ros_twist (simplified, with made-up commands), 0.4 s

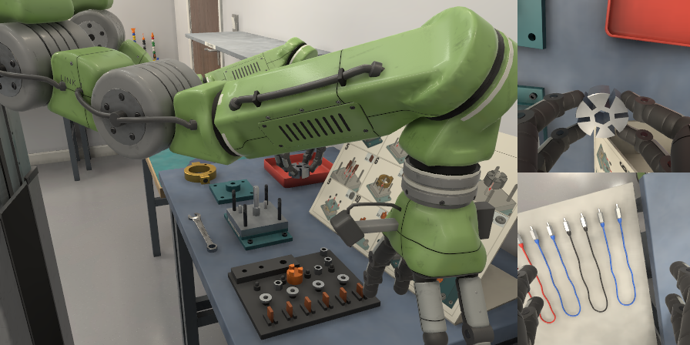R 481 -476 171, 1 0 -100, 0 100 0, 126, tips 18 -74 147, 18 74 147, -18 74 147, -18 -74 147. L 517 172 90, 4 -6 -100, 95 30 2, 34, tips 19 23 146, 18 -27 146, -18 -25 146, -18 22 145. Base. Camera 283 -794 481, 13 92 -38, 99 -14 -1

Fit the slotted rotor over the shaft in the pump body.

right_twist: {linear: {x: 0.000, y: 0.000, z: 0.000}, angular: {x: 0.00, y: 0.00, z: 0.00}}
right_gripper: {position: 0.126}
right_thumb: {thumb_x: 0.000, thumb_y: 0.000, thumb_z: 0.000}
right_index: {index_x: 0.000, index_y: 0.000, index_z: 0.000}
right_middle: {middle_x: 0.000, middle_y: 0.000, middle_z: 0.000}
right_ring: {ring_x: 0.000, ring_y: 0.000, ring_z: 0.000}
left_twist: {linear: {x: -0.188, y: -0.171, z: 0.079}, angular: {x: 0.00, y: 0.02, z: -1.11}}
left_gripper: {position: 0.019}
left_thumb: {thumb_x: 0.000, thumb_y: 0.000, thumb_z: 0.000}
left_index: {index_x: 0.000, index_y: 0.000, index_z: 0.000}
left_middle: {middle_x: 0.000, middle_y: 0.000, middle_z: 0.000}
left_ring: {ring_x: 0.000, ring_y: 0.000, ring_z: 0.000}
cmd_vel: {linear: {x: 0.000, y: 0.000}, angular: {z: 0.000}}
